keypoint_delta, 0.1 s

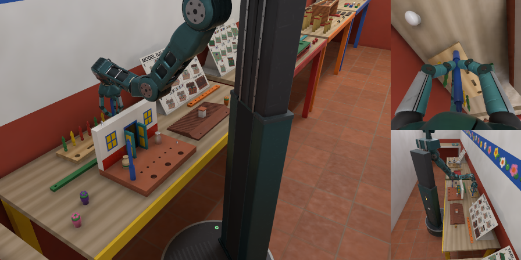R -355 672 1228, 0 100 0, 4 0 -100, 7, tips 0 -9 152, 11 6 152, -12 7 152. Base. Camera 774, 0 53 85, 100 0 0

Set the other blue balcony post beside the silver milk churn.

R500493500500500493500500508t500508496i490494494m511494494 B500500500
